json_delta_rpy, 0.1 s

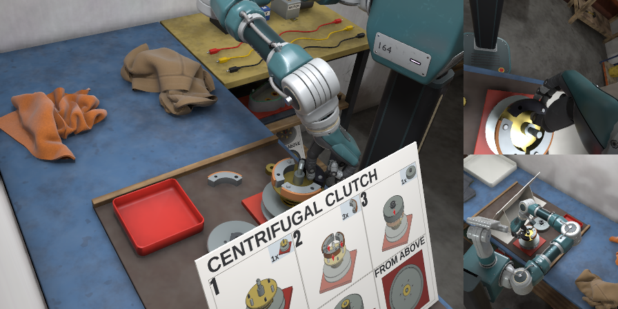R 420 77 124, 17 -12 -98, -79 58 -21, 20, tips 15 28 125, 24 63 125, 6 64 125, -10 40 66, -22 39 60. Base. Camera 1025 413 743, -54 -52 -66, -73 68 6

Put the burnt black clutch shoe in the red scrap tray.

{"arm": {"grip": 0.02, "thumb": {"thumb_x": 1.0, "thumb_y": 7.3, "thumb_z": -2.1}, "index": {"index_x": 0.0, "index_y": -3.2, "index_z": 0.1}, "middle": {"middle_x": 0.0, "middle_y": -3.3, "middle_z": -1.1}, "ring": {"ring_x": 0.0, "ring_y": 0.0, "ring_z": -1.0}}}
